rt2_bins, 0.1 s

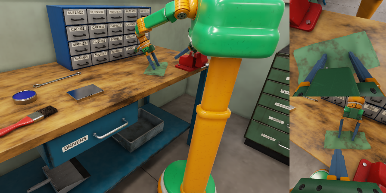R 237 145 987, 23 69 -68, 95 -30 1, 0. L 321 257 897, -23 -49 -84, -91 41 2, 68. Camera -830 361 1293, 88 -3 -48, -1 -100 4

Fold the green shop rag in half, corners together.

0 128 128 128 128 128 128 253 129 129 131 129 127 130 55
